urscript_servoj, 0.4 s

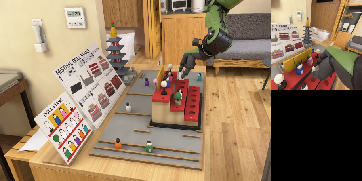R joints -44 52 135 -113 166, 189 -450 193, 30 -32 -90, -61 -79 8, 11, tips 16 28 124, 16 63 126, 7 44 69, -10 41 60. Torso joints 942. Base. Camera 972 93 592, -61 -65 -45, -70 71 -7
servoj([-0.7660, 0.9090, 2.3478, -1.9642, 2.8973])
rq_move(227)
set_thumb([0.016, 0.028, 0.124])
set_index([0.016, 0.063, 0.126])
set_middle([0.007, 0.044, 0.069])
set_ring([-0.010, 0.041, 0.060])
set_torso([0.942])
set_base([0.000, 0.000, 0.0000])

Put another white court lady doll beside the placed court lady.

servoj([-0.7678, 0.9151, 2.3535, -1.9698, 2.9009])
rq_move(255)
set_thumb([0.016, 0.032, 0.123])
set_index([0.016, 0.059, 0.125])
set_torso([0.921])
set_base([0.000, 0.000, 0.0005])
